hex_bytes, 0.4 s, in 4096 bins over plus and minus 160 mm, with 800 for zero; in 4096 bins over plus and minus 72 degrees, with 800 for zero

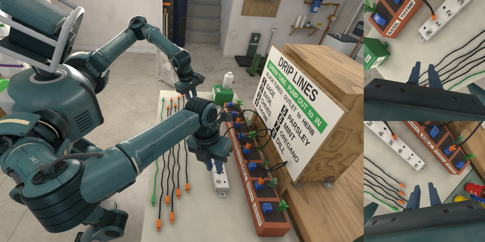R 122 470 362, 31 95 -2, 80 -27 -54, 22. L 80 516 783, 31 95 5, -77 28 -58, 21. Base. Camera 1435, 4 64 77, 100 -6 0

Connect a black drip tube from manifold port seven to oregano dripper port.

7F060F85383C6BE6BFD1E4D86707C87C96D893DD6A800800800
